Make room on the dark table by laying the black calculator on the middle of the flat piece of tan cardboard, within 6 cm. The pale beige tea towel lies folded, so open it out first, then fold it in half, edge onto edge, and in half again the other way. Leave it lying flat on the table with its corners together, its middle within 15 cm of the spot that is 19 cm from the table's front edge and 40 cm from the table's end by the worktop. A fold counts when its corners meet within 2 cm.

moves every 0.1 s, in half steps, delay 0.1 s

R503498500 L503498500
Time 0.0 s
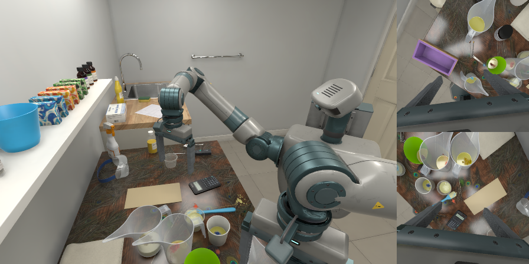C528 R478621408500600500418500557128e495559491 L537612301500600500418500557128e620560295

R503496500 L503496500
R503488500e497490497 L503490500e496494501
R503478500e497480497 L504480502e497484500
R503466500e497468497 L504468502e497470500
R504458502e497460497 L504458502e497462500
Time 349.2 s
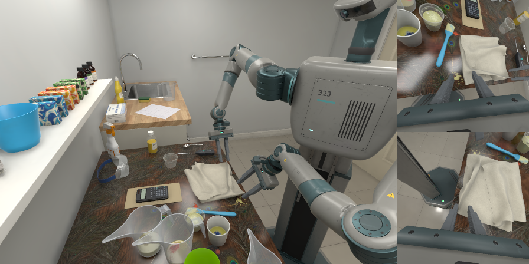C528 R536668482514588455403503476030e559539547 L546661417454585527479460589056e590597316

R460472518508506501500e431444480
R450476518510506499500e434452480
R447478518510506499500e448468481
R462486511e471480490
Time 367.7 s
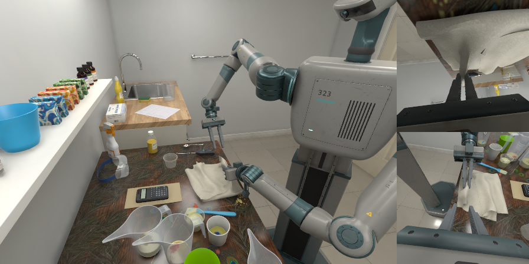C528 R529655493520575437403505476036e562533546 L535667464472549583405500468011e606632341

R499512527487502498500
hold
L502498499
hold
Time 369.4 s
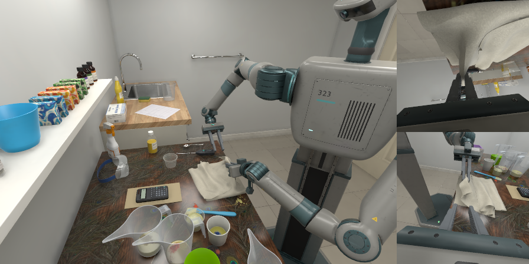C528 R530662498520556420403502477036e568556548 L539661463472548583405500468011e612637342

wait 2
L500498500498508513500
L499496498492514525500
L497496497490520535500
L497498497488520536500
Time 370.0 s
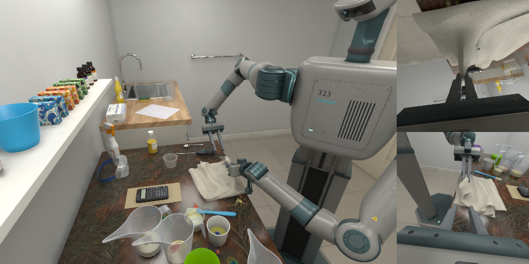C528 R530662498520556420403502477036e568556548 L538661463472547584405497470011e611636341

L499500498488520536500
L499498498488520536500
L499498498488520536500
L499498498488522536500
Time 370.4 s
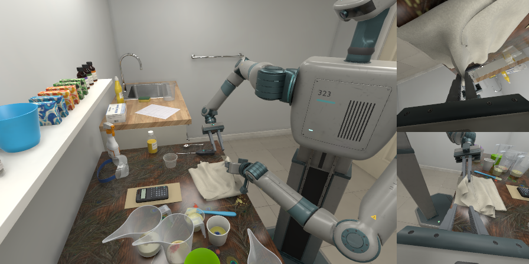C528 R530662498520556420403502477036e568556548 L538661463472547584405472485011e608632338

L497498500488520536500e470468486
L497496500488520536500
L497496497488520536500
L499498498488520536500
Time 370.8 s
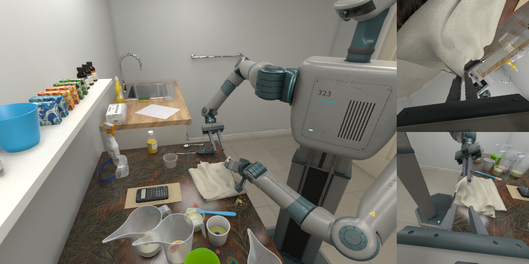C528 R530662498520556420403502477036e568556547 L537661463472547584413451499011e603627335

L497498497487520537500
L499498498488520536500
R502498499 L499498498488520536500
L499498498490520535500
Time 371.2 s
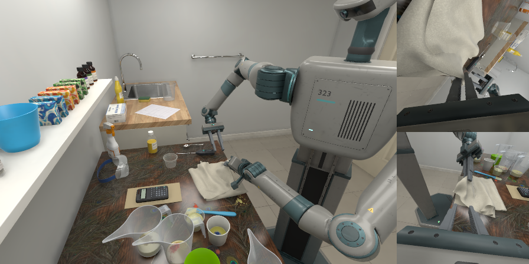C528 R530662498520556420403502477036e568556547 L536661462472547584424435511011e599623333

L500498500492514525500
hold
hold
hold
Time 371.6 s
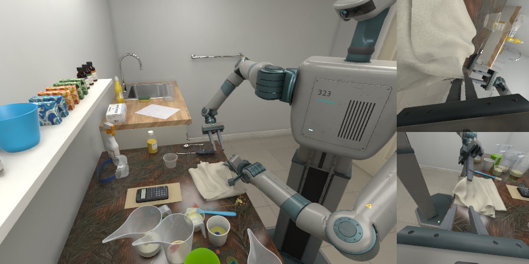C528 R530662498520556420403502477036e568556548 L536661462472547584439424523011e596619332

L502498499
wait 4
R504500489498488510500
R508504478495476519500e492512499
R508506469492468528500e489516499
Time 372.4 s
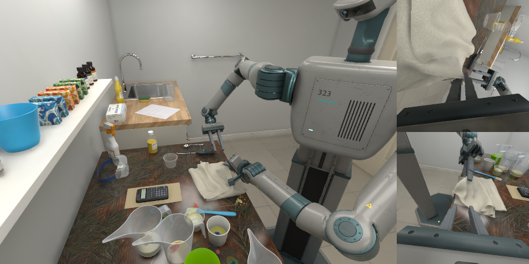C528 R530662498521556420403502477036e568556547 L536661462472547584440424523011e596619332

R510506468492466531500
R510504468492466531500
R511504470492466531500
R511506470492466531500
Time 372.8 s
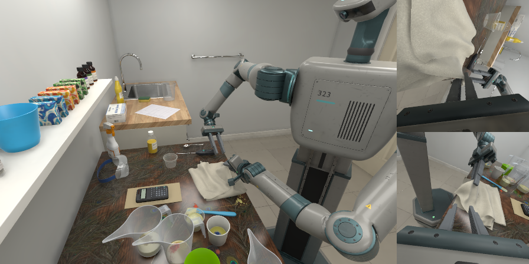C528 R531664493526557422410486460036e567559547 L536661462472547584440424523011e596619332

R510508471492466531500
R508508469493466529500
R508508469493466529500
R510510468494472524500e490514498
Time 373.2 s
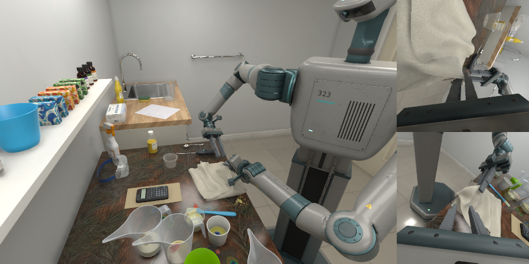C528 R533665487532558425426466442036e567562547 L536661462472547584440424523011e596619332

R512512471496480517500
R512516471
R514518473
R515520471
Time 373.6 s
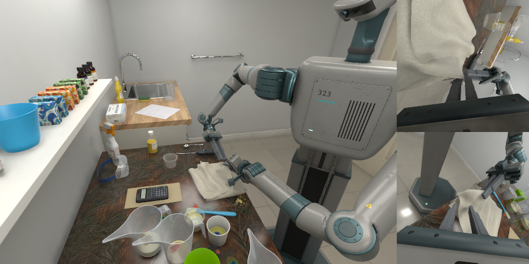C528 R535667482536560428439457433036e566564547 L536661462472547584440424523011e596619332

R516520473
R510514481
hold
hold
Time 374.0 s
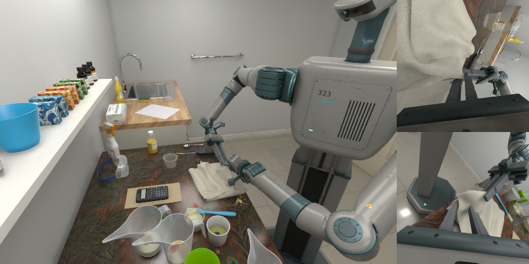C528 R537671477536560428439457433036e566567546 L536661462472547584440424523011e596619332

hold
R503498500500500500492
R504500502500500500490
R506500500500500500492
